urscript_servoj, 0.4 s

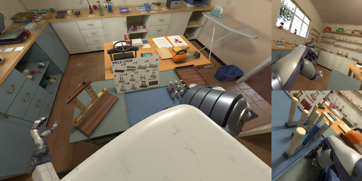R joints 146 132 -146 45 -59 55 88, 186 -716 877, 10 6 -99, 99 0 10, 16, tips 15 25 124, 16 69 125, 6 43 74, -10 40 66, -21 39 59. L joints -1 10 15 78 -56 35 116, 581 290 1006, 68 -67 -31, -70 -46 -55, 46, tips 15 -16 124, 20 -77 125, 4 -77 125, -13 -78 121, -28 -80 109. Torso joints 910. Base. Camera 107 -44 1610, 45 -34 -83, -61 -79 0
servoj([2.5411, 2.3039, -2.5508, 0.7790, -1.0328, 0.9677, 1.5438]) # right
rq_move(214) # right
set_thumb([0.015, 0.025, 0.124]) # right
set_index([0.016, 0.069, 0.125]) # right
set_middle([0.006, 0.043, 0.074]) # right
set_ring([-0.010, 0.040, 0.066]) # right
set_little([-0.021, 0.039, 0.059]) # right
servoj([-0.0198, 0.1678, 0.2655, 1.3617, -0.9858, 0.6169, 2.0223]) # left
rq_move(133) # left
set_thumb([0.015, -0.016, 0.124]) # left
set_index([0.020, -0.077, 0.125]) # left
set_middle([0.004, -0.077, 0.125]) # left
set_ring([-0.013, -0.078, 0.121]) # left
set_little([-0.028, -0.080, 0.109]) # left
set_torso([0.910])
set_base([0.000, 0.000, 0.0000])

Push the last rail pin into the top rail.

servoj([2.5705, 2.3056, -2.5497, 0.7530, -1.0556, 0.9794, 1.5373]) # right
rq_move(228) # right
set_thumb([0.015, 0.029, 0.124]) # right
set_index([0.016, 0.066, 0.125]) # right
servoj([-0.0195, 0.1679, 0.2640, 1.3624, -0.9870, 0.6150, 2.0230]) # left
rq_move(132) # left
set_middle([0.004, -0.078, 0.125]) # left
set_ring([-0.013, -0.077, 0.121]) # left
set_little([-0.028, -0.080, 0.110]) # left
set_base([0.000, 0.000, -0.0002])
